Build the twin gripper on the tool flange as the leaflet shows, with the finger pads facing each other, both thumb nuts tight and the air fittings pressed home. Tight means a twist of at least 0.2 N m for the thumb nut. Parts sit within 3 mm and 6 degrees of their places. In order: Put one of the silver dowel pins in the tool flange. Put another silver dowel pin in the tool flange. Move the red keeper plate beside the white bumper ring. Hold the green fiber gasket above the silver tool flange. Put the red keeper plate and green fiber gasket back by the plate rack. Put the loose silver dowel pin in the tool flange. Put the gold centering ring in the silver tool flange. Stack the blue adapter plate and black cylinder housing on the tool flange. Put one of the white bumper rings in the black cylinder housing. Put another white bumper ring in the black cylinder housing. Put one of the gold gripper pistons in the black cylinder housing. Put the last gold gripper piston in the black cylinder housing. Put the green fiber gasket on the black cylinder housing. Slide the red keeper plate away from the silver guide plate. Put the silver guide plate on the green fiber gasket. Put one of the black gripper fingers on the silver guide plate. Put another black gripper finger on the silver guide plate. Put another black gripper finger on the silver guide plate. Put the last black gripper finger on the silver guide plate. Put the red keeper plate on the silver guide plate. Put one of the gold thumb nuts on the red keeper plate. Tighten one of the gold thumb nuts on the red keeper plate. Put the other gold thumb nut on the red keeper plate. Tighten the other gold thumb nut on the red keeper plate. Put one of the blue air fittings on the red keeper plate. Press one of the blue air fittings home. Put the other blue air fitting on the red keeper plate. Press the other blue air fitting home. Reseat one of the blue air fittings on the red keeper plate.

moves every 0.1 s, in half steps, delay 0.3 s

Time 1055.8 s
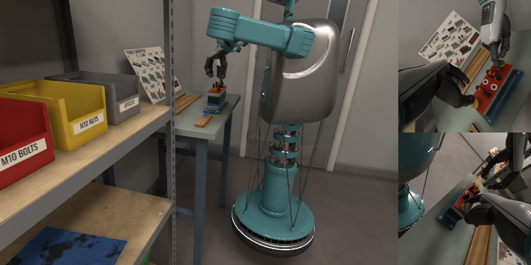C522 R533557592502599511472511405000t532578595i530612621m506540564e568497675 L523544552501600501580500441031t515476624i524430626m506430625e521491466

R494502512
R496502511
R499502512
R502500513i500492502
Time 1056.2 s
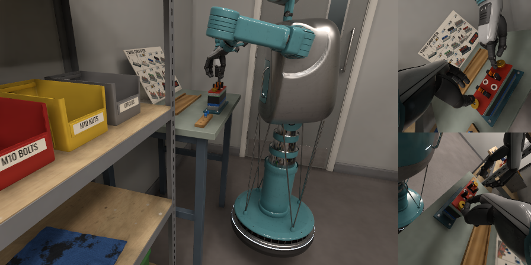C522 R531557594502599511471511405000t532578595i528612621m506540564e568497675 L523544552501600501580500441031t515476624i524430626m506430625e521491466

R502502513i501492502
R503502512
R505502511
R507502510i503498501
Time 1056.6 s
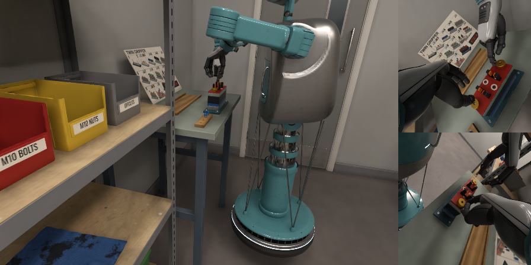C522 R530557596502599511471511405000t532578595i526608622m506540564e570497676 L523544552501600501580500441031t515476624i524430626m506430625e521491466

R509502509i504500500
R510500506i504501500
R512500506
R512500506i504501500
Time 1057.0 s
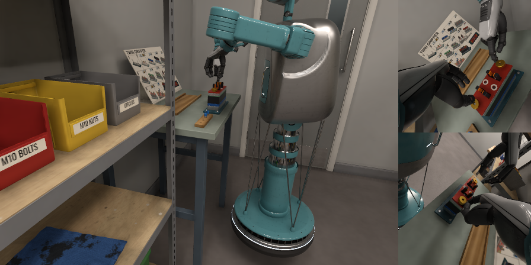C522 R531557598502599511471511405000t532578595i526604623m506540564e571498677 L523544552501600501580500441031t515476624i524430626m506430625e521491466

R513500505i505502499
R514500502
R513502500i505502499
R513502498i504504499
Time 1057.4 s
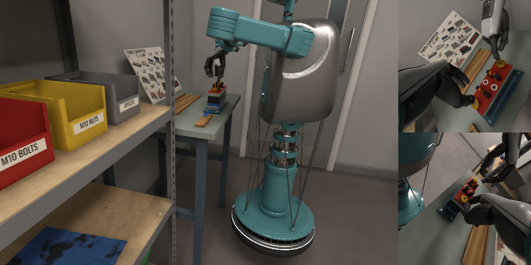C522 R532557600502599511470512405000t532578595i527605623m506540564e573498678 L523544552501600501580500441031t515476624i524430626m506430625e521491466

R512500497i503505498
R512500497i502506498
R511500495
R510500493i502508497
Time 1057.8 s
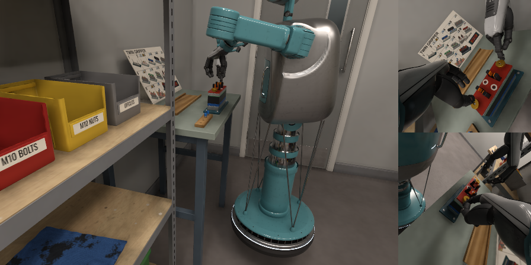C522 R534557600502599511471512405000t532578595i530604623m506540564e575498679 L523544552501600501580500441031t515476624i524430626m506430625e521491466

R509498491i501508497
R508498489i501509497
R507500488i501510496
Ri501511496
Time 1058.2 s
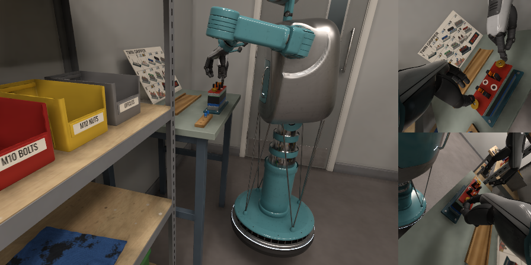C522 R536557600502599512471512405000t532578595i530604623m506540564e576499679 L523544552501600501580500441031t515476624i524430626m506430625e521491466

Ri500511496
Ri499511496
hold
Ri498509496
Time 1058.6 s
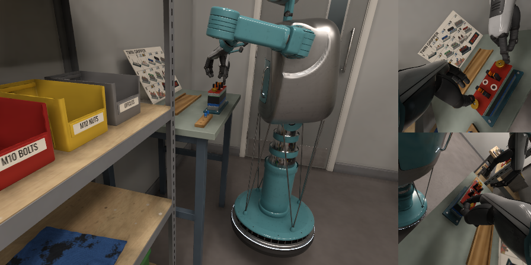C522 R538557598503599512472512405000t532578595i532608622m506540564e575499679 L523544552501600501580500441031t515476624i524430626m506430625e521491466

Ri497509496
R497496495
R497496490i496508496
R498496487i495506497
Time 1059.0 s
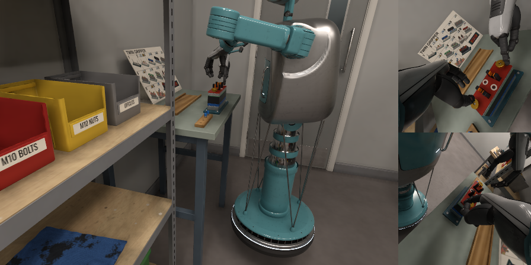C522 R538557598503599512472512405000t532578595i532612621m506540564e575499679 L523544552501600501580500441031t515476624i524430626m506430625e521491466

R497498488i495504497
R495498489i495503498
R495498489i495501499
R494500492i496500499
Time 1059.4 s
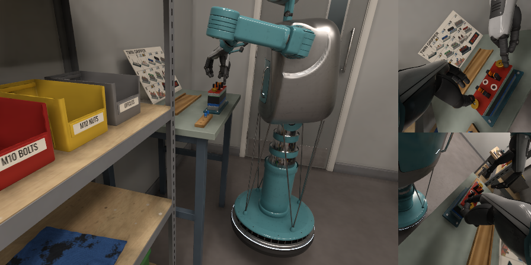C522 R538557597503599512472512405000t532578595i531617619m506540564e574498678 L523544552501600501580500441031t515476624i524430626m506430625e521491466

R494500492
R495500494i498497501e491492495
R493500495i499496502
R493500495i499495502
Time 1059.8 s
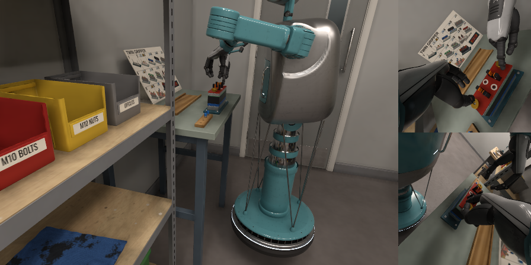C522 R537557594503599511472512405000t532578595i527618617m506540564e571498677 L523544552501600501580500441031t515476624i524430626m506430625e521491466

R491500495i500495502
R491500495i500495502
R490500498
R491500500i500496502
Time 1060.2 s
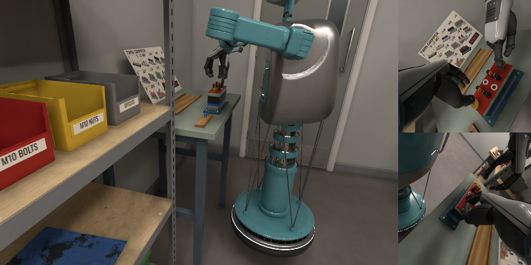C522 R536557593502599511472512405000t532578595i527614618m506540564e569497676 L523544552500600501580500441031t515476624i524430626m506430625e521492466

R490500503
R490500503i499496502
R491500504i499494503
R490500507i498494503
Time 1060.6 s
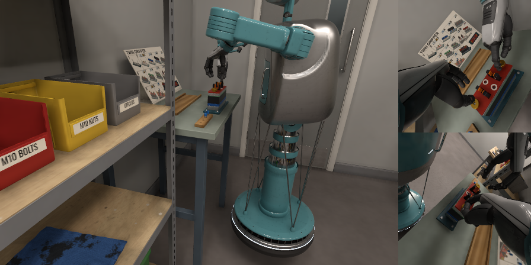C522 R534557592503599511472512405000t532578595i529613619m506540564e568497675 L523544552501600501580500441031t515476624i524430626m506430625e521492466

R491502509i499493503
R493502508i498491504
R495500509
R496502511i498490504
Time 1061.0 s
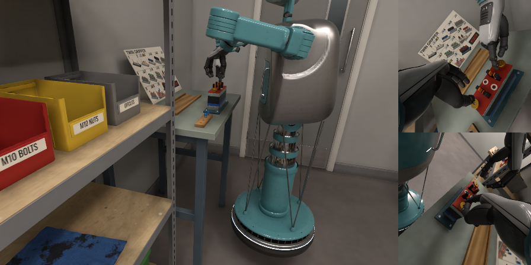C522 R532557593502599511472511405000t532578595i529613620m506540564e568497675 L523544552501600501580500441031t515476624i524430626m506430625e521492466

R497502512
R500502513i500491503
R502502513i501492502
R505502511i502494502
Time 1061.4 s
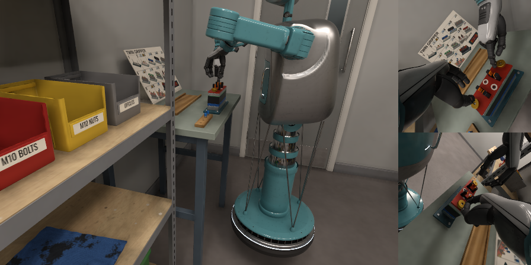C522 R531557594502599511471511405000t532578595i527611622m506540564e568497675 L523544552501600501580500441031t515476624i524430626m506430625e521492466

R507502510i503494501
Ri503496501
Ri503496501
R504500500i504499500
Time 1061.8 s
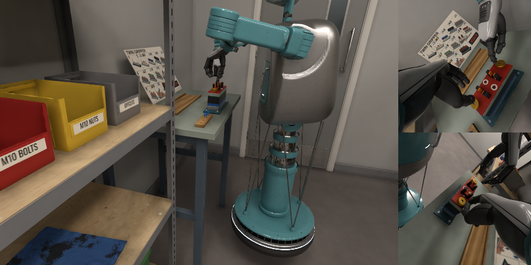C522 R530557597502599511471511405000t532578595i526605623m506540564e571498676 L523544552501600501580500441031t515476624i524430626m506430625e521492466

Ri504500500
hold
Ri504502499
R508500503i504503499
